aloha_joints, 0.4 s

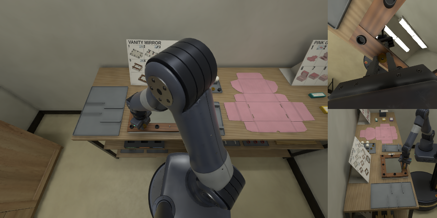R joints -57 39 101 0 40 167, 280 337 862, 0 0 -100, 94 -35 0, 25. Torso joints 504. Base. Camera 8 168 1515, 52 10 -85, 20 -98 0
[-0.988, 0.681, 1.755, 0.007, 0.703, 2.909, 0.23, 0.504, 0.000, 0.000, 0.000]

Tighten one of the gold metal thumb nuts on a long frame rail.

[-0.989, 0.681, 1.758, 0.000, 0.693, 2.257, 0.36, 0.504, 0.000, 0.000, 0.000]
